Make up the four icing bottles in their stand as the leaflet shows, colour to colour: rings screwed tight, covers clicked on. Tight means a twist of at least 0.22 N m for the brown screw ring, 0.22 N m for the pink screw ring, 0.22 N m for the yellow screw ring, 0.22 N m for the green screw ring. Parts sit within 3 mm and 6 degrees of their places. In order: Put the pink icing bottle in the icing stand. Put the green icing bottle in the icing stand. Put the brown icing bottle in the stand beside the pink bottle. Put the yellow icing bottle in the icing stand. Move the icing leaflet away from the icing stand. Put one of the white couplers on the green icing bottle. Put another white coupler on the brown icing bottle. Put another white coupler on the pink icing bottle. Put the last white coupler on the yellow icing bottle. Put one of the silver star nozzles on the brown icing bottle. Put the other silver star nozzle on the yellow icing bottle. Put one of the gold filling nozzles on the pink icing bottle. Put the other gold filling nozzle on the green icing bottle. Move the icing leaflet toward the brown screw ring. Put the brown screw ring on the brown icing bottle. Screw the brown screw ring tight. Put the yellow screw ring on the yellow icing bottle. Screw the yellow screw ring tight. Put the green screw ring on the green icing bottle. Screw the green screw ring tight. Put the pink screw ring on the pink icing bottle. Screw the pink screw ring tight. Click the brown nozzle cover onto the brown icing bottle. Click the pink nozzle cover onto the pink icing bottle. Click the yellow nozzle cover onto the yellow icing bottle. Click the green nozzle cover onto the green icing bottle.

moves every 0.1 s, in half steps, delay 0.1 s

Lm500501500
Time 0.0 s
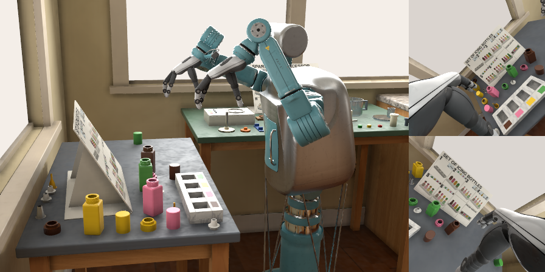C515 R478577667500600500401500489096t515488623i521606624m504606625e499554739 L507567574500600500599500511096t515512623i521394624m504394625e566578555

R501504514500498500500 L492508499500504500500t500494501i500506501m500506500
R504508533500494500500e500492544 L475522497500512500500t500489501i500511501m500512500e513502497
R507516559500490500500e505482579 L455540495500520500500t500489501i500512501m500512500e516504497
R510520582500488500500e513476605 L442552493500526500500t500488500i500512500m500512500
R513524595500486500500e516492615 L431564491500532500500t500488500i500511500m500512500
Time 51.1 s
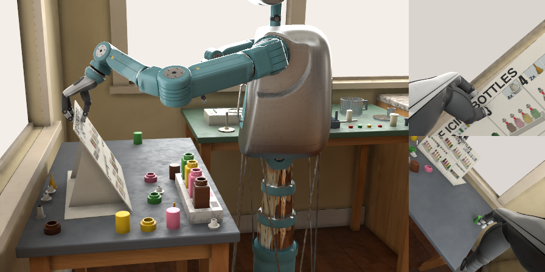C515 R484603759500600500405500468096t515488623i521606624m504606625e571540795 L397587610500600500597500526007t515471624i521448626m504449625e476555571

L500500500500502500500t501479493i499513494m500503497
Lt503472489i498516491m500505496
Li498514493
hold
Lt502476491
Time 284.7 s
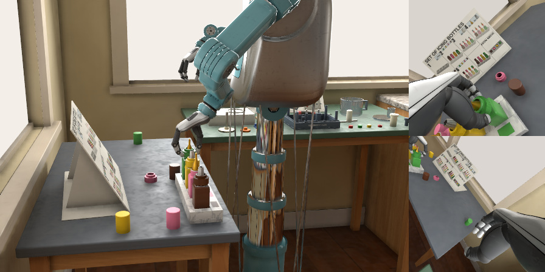C515 R483579777500600500413500451035t516522624i521572626m504572625e573532787 L483617620500600500598500520036t515483624i521432626m504432625e504534560

L501500502500572500500t501481496i500514496m500506498
L500500500499586498500t501480496e519456451
L500500500500596497500t501478495i499516495m500507497e528456449
L502500499502602499500t501475494i499517494m501508497e517454461
L502500499503604500500t501473493i498519494
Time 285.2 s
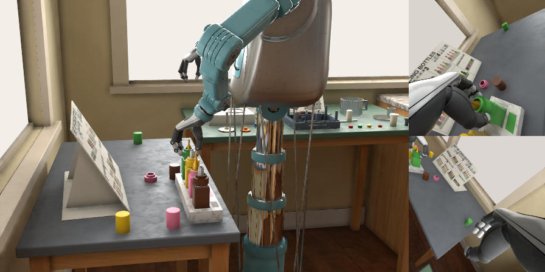C515 R483579777500600500413500451035t516522624i521572626m504572625e573532787 L484617621500600499585499447035t516482624i522432625m504432625e507523549

L501500502502602499500
L501500502502602499500m500508497
L499500498500602500500
L497500500500602500500e427456569
L497500500499602498500e443476567
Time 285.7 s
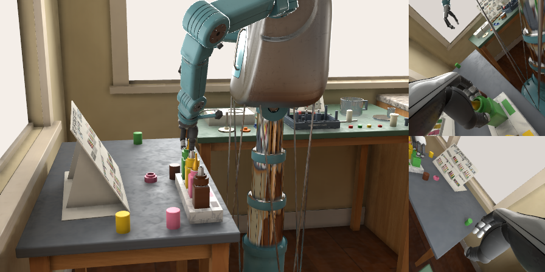C515 R483579777500600500413500451035t516522624i521572626m504572625e573532787 L484617621499600500506500400035t515482624i521432625m503432625e491509559

L500500500499602498500e461502557
L500500500499602498500e475524549
L498500501499602498500e484538544
L497500500500602500500e490544542
L497502500498602501500e491544546
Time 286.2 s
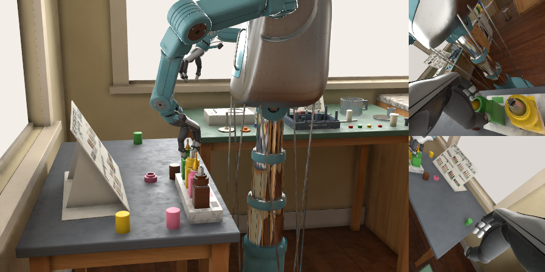C515 R483579777500600500413500451035t516522624i521572626m504572625e573532787 L485617620501600500422501438034t516482624i521432625m503432625e485515571

L498502501498602501500t500474494i500519494
L498502504500602500500e482522564
L495502504500602500500
L498502504500602500500e487512557
L498500504500602500500e491510549
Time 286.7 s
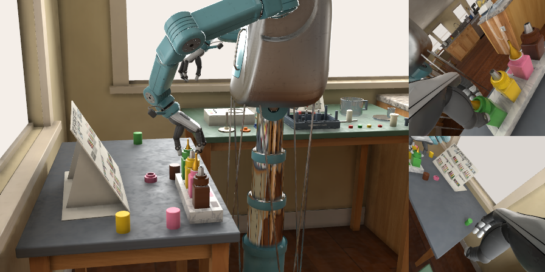C515 R483579777500600500413500451035t516522624i521572626m504572625e573532787 L484617619501600500404501528034t515482624i522433625m503432625e481520586

L498500504500600500500e496512537
L498502504501584502500
L499500506501562502500e499506518
L501500504500534500500t501477495i498516495m501507498
Lt500482496i498513496m501506498
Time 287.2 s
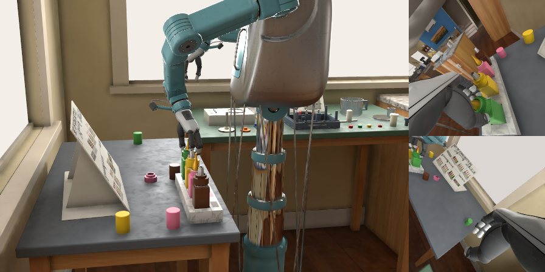C515 R483579777500600500413500451035t516522624i521572626m504572625e573532787 L484617619500600499450501586034t514482624i522433625m503432625e481522592

hold
hold
hold
hold
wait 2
L501502502501500502500t500491498i499507498m501503499
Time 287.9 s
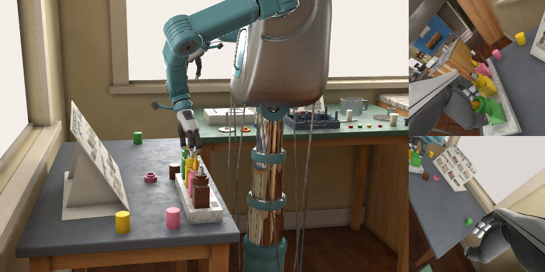C515 R483579777500600500413500451035t516522624i521572626m504572625e573532787 L484617619500600499450501587035t514482624i522432625m504432625e481522592

L501502502501498502500t500501500i500501500m500501500
Li500499500m500499500
L500502500503494500500t500501500i500498500m500498500
L500500500500484500500t500501500i500498500m500497500
L500500500500468500500t500502500i500498500m500497500
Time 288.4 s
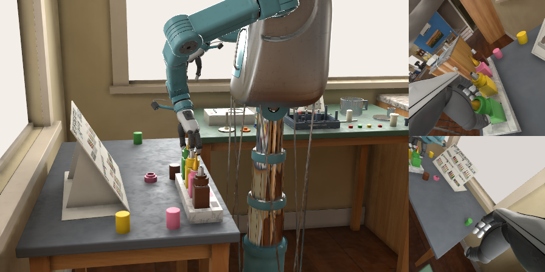C515 R483579777500600500413500451035t516522624i521572626m504572625e573532787 L484617619500600500445500583040t515485624i522430626m504430625e481522591

L500500500500440500500t500507500i500488500m500490500
L500500500500412500500t500504500
L503500500502400499500t501500500i499491499
L502500499502398499500i499498499
L500500500500398500500i500501500
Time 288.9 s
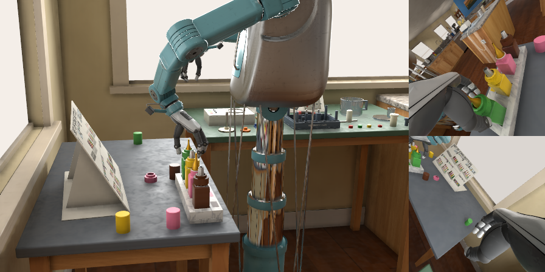C515 R483579777500600500413500451035t516522624i521572626m504572625e573532787 L485617620500600500402500521054t515488624i521418625m504420625e485525580

L500500503500398500500t500499500
L501500502502400499500
L501498502503400500500i500501500
L501500502501398502500
L500500500500398500500
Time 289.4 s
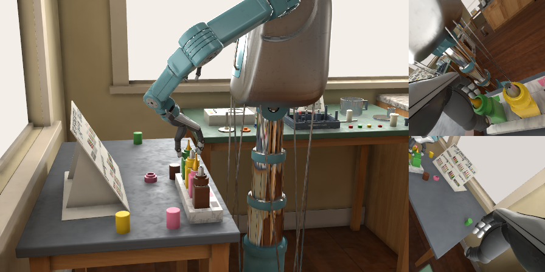C515 R483579777500600499413499451035t516522624i521572626m504572625e573532787 L484617620500600500434500425052t515487624i521419625m504420625e497526561

L498500501501398502500e548484438
L500500503503402500500
L500498503503424500500
L501500502501448502500e508478481
L501500502501458502500
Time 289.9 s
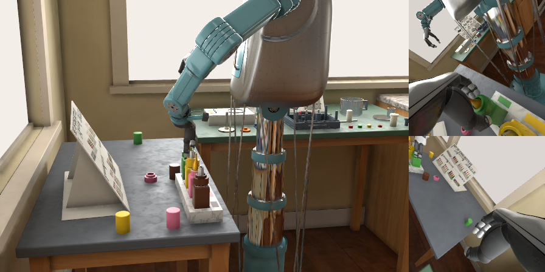C515 R483579777500600500413499451035t516522624i521572626m504572625e573532787 L484617620500600500495500400052t515487624i521420625m504420625e505521550

L501500502500458500500e505488491
L503498503502460499500
L503498503502466499500
L501500502500472500500e556540480
L500500503500474500500e567550484
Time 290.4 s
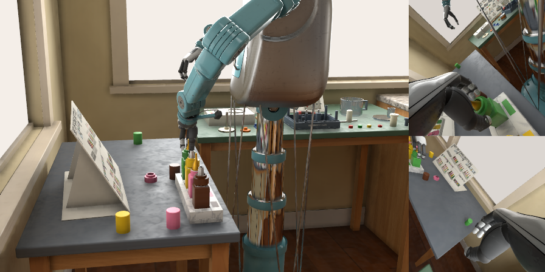C515 R483579777500600500413500451035t516522624i521572626m504572625e573532787 L484617621500600501529501404052t515487624i521420625m504420625e512525546

L499500498500474500500e575556488
L499500496500482500500
L499500496
hold
hold
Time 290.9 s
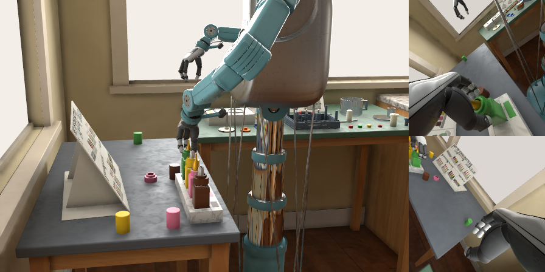C515 R483579777500600500413500451035t516522624i521572626m504572625e573533787 L484617621500600501541500409052t515487624i521420625m504420625e522532544

L500502500500502503500t500497500i500502500m500502500e511508501
Lt500495500i500505500m500505500e511510501
L500500500500502500500t500495500
L498498501500502500500t500496500i500505500m500505500e504504502
L498498501500502500500t500501500i500505500m500504500e508506501
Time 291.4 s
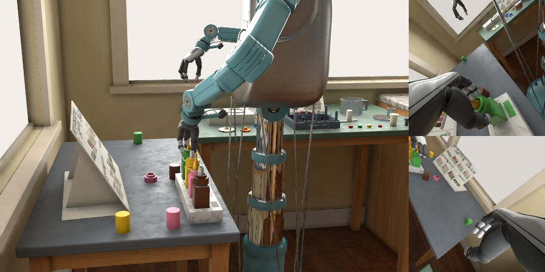C515 R483579777500600500413500451035t516522624i521572626m504572625e573532787 L484617621499600500539501408043t515483624i521425625m504425625e524533544

L500500500500504500500i500505500m500504500e506506501
Li500505500m500504500e501502502
L500500500500502500500i500505500m500504500
L500500500500504500500i500505500m500504500
L500500500500508500500i500499500m500504500
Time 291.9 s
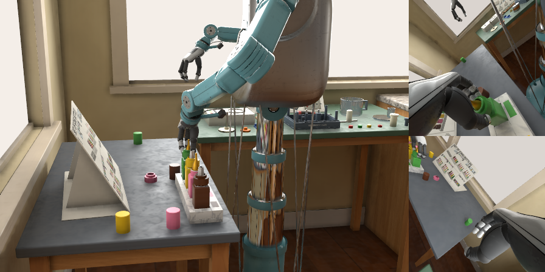C515 R483579777500600500413500451035t516522624i521572626m504572625e573532787 L484617621499600500536501407039t515485624i521431626m504431625e524533545

L500500500500518500500m500504500
L502502499500532500500t500494500i500504499m501500500
L502502499497552500500t500485498i499511498m501503499
L502502499497568500500
L499500498500586500500t500484497i499511497m500505498
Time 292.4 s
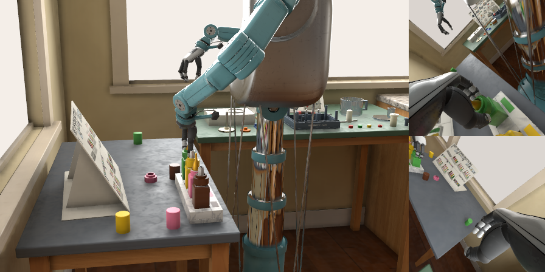C515 R483579777500600500413500451035t516522624i521572626m504572625e573532787 L484617621499600499500499400036t516483624i521432626m504432625e516531547

L500500497500598500500t500482497i499513497m500506498
L499502498500604500500t500480496i500515496m500507497
L499502498499606498500t500477495i500516495m500508497
L499500498497606500500t501474494i499517495m500509497
L499500498497606500500t501473493i499518494
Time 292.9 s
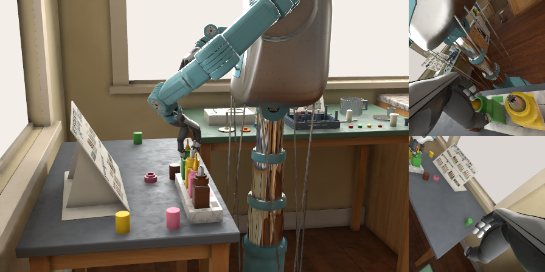C515 R483579777500600500413500451035t516522624i521572626m504572625e573532787 L485617620500600501419500442035t516483624i522433625m504433625e501534562

L499502498498604501500
L499502498498604501500
L499502498497606503500
L496502498497606503500
L494500499497606503500
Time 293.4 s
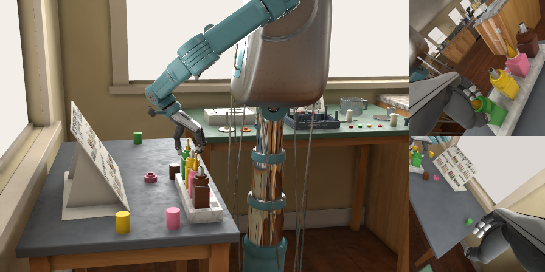C515 R483579777500600500413500451035t516522624i521572626m504572625e573532787 L485617619500600501406500535034t516482624i522433625m503433625e490533579

L494500499498602501500
L496502501498586501500
L497502503500566503500
L498500501500538503500
hold
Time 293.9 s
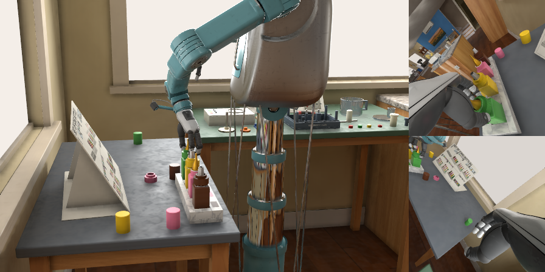C515 R483579777500600500413500451035t516522624i521572626m504572625e573532787 L484617619500600500449500586034t516482624i522433625m503433625e487531586

L498500501500502500500
hold
hold
Lt500479495i498514495m501507497
L501502502501498502500t500492499i499506499m500503499
L501502502501496502500t500501500i501500500m500499500
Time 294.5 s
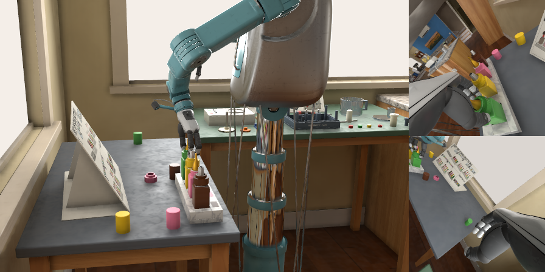C515 R483579777500600500413500451035t516522624i521572626m504572625e573532787 L484617619500600500450500586035t515483624i521432625m504432625e487531586

L498500501500494500500i501499500m500499500
L498500501500484500500t500501500i500498500m500498500
L500500500500468500500t500502500i500498500m500498500
L500502500501440502500t500504500i500494500m500494500e506504482
L501502502501414502500t500506500i500489500m500489500
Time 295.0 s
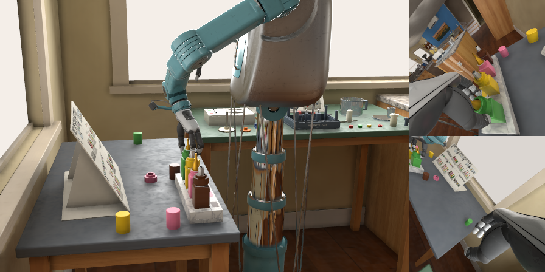C515 R483579777500600500413499451035t516522624i521572626m504572625e573532787 L484617620499600500429499570043t515486624i522428626m503428625e487532584

L503500500502400499500t500503500i499490500m500491500
L502500499502398499500t500499500i499495500m501495500
L502500499502398499500t500498500
L501500502502398499500
L501500502502400499500
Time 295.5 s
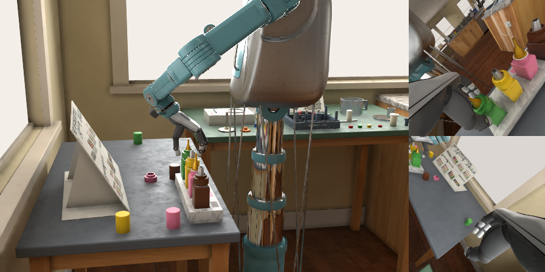C515 R483579777500600500413499451035t516522624i521572626m504572625e573533787 L484618620500600500402500483053t515487624i521419626m504419625e495534571

L501500502501400502500
L501500502501398502500
L500500500503398500500
L500500500503398500500
L500500503501400502500
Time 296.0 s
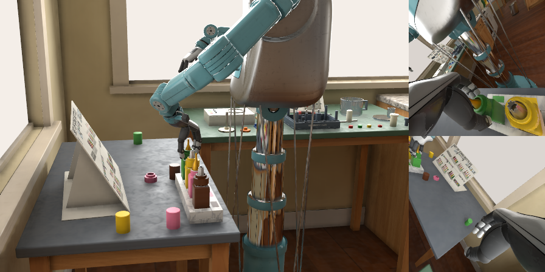C515 R483579777500600499413499451035t516522624i521572626m504572625e573533787 L484618620500600499466499406053t515487624i521419626m504419625e510533553

L500500503501408502500e546482458
L501500502503416500500e545490466
L501500502503424500500e552508476
L503500503501436502500
L501498502501454502500
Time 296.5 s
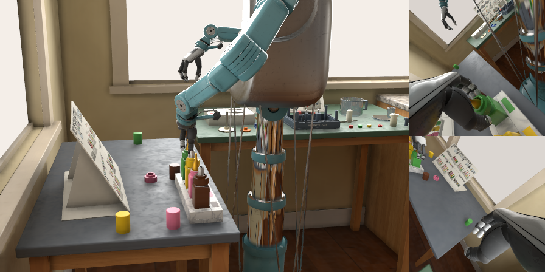C515 R483579777500600500413499451035t516522625i521572626m504572625e573533787 L484618620500600500535500406053t515487624i521419626m504419625e523533545

hold
L498500501
L498500501500500500500
hold
hold
Lt500495500i500505500m500505500e507506502
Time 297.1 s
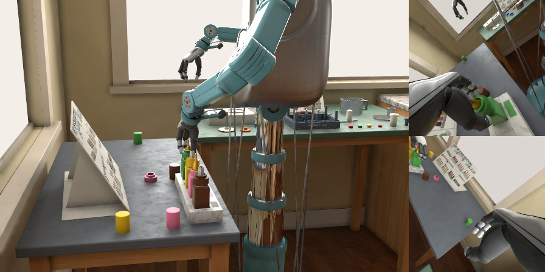C515 R483579777500600500413500451035t516522624i521572626m504572625e573532787 L484617620499600500540500408053t515487624i521419626m504419625e526535545

L501500502500502500500
L503500500t500495500i500505500m500505500
L502498499500504500500t500501500i500506500m500505500
Li500506500m500505500
L500500500500502500500i500506500m500505500
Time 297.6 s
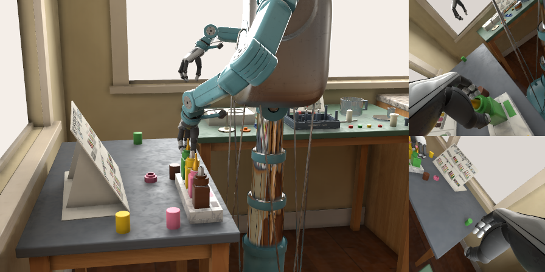C515 R483579777500600500413500451035t516522624i521572626m504572625e573532787 L484617620499600500538500408042t515484624i521427626m504426625e526535545

L501502502499502498500i500506500m500505500
L500500500499504498500i500501500m500505500
L500500500500504500500m500505500
L502502499500506500500t500497500i500503499m499500500
L502502499500518500500t501487499i499509498m500502499
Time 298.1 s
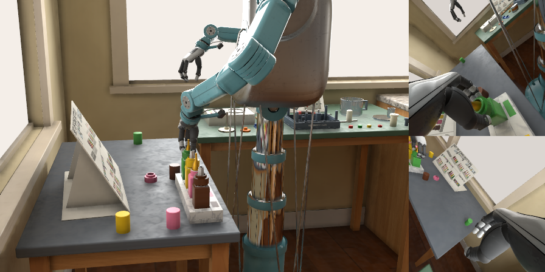C515 R483579777500600500413500451035t516522624i521572626m504572625e573532787 L484617621500600500535500406039t515486624i521431626m504433626e525534545

L502502499500534500500t501479496i499514496m500505498
L500502500500554500500t501478496i499514496m501506498
L500500500500572500500t501481496
L502500499500588500500t501479495i500516495m500507497
L502500499500600500500t501476494i499518495m500508497
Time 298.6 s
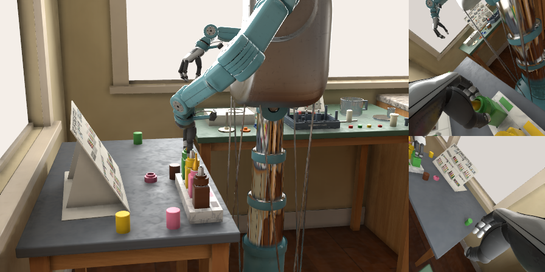C515 R483579777500600500413500451035t516522624i521572626m504572625e573532787 L485617620499600500489500401035t516482624i521432625m504432625e515533549

L500500500499604498500t501473493i499519494m500509497
L500500500499604498500
L499500498500604500500
L499500498500606500500
L499500498498606501500
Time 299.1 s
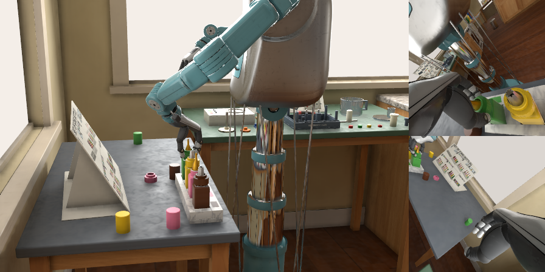C515 R483579777500600500413500451035t516522624i521572626m504572625e573532787 L485618620500600501413501451035t516482624i521432625m504433625e499536566

L497500500498604501500
L498500501498604501500
L497500500498606501500
L497500500498606501500
L498500501498602501500
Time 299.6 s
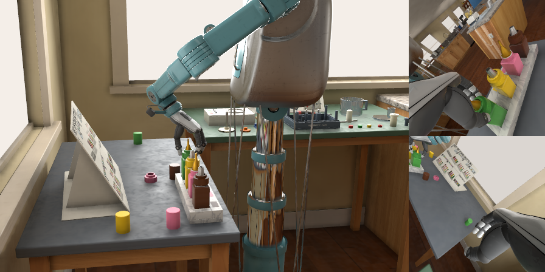C515 R483579777500600500413500451035t516522624i521572626m504572625e573532787 L485618619501600501411500545035t516482624i521432625m504433625e490534581

L498500501498584501500
L498500501500562503500t500474494
L498500501501536502500
Lt499481496i500515496m501506498
Lt499482496i500514496
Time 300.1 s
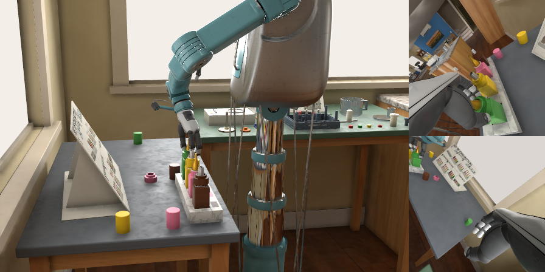C515 R483579777500600500413500451035t516522624i521572626m504572625e573532787 L484618619500600500450500587035t515482624i521432625m504433625e487532585

hold
Lt500486497i499511497m500505498
L501500502498498501500t500495499i499504499m500502499
Lt501500500i500499500m500499500
L501500502500498500500t501501500i500498500
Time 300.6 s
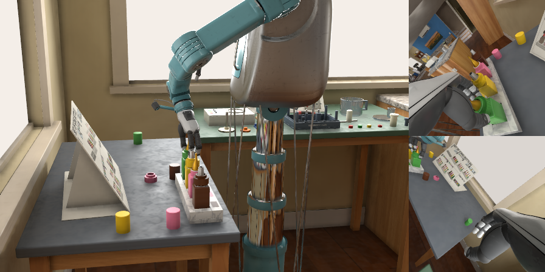C515 R483579777500600500413500451035t516522624i521572626m504572625e573532787 L484618619500600499450501586037t514484624i522432625m504432625e487533586

L500500500501494502500t500501500i500498500m500498500
L500500500501484502500t500502500i500498500m500498500
L500500500500468500500t500505500i500493500m500493500
L500502500500438500500t500505500i500489500m500490500
L500502500500412500500t500502500i499492500
